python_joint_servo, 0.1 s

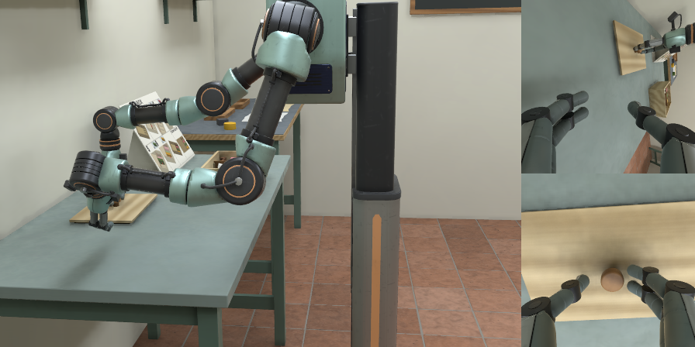R joints 47 -4 38 -3 -85 92, 639 -200 42, 0 0 -100, 1 -100 0, 48, tips 0 -33 145, 12 32 147, -12 32 147. L joints 13 14 86 66 -88 84, 522 142 111, 15 -79 -60, -21 -61 76, 50, tips 0 34 146, 12 -33 147, -12 -33 147. Torso joints 800. Base. Camera -38 1576 563, 13 -96 -24, -99 -13 -2
right.servo_j([0.820, -0.065, 0.668, -0.046, -1.489, 1.610])
right.gripper.move(0.048)
right.move_thumb(0.000, -0.033, 0.145)
right.move_index(0.012, 0.032, 0.147)
right.move_middle(-0.012, 0.032, 0.147)
left.servo_j([0.223, 0.240, 1.500, 1.153, -1.530, 1.465])
left.gripper.move(0.050)
left.move_thumb(0.000, 0.034, 0.146)
left.move_index(0.012, -0.033, 0.147)
left.move_middle(-0.012, -0.033, 0.147)
torso.move(0.800)
base.move(0.000, 0.000, 0.000)

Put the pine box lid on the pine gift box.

right.servo_j([0.824, -0.064, 0.654, -0.045, -1.479, 1.611])
right.gripper.move(0.047)
right.move_thumb(0.000, -0.032, 0.145)
right.move_index(0.012, 0.030, 0.147)
right.move_middle(-0.012, 0.031, 0.147)
left.move_thumb(0.000, 0.035, 0.146)
left.move_index(0.012, -0.032, 0.147)
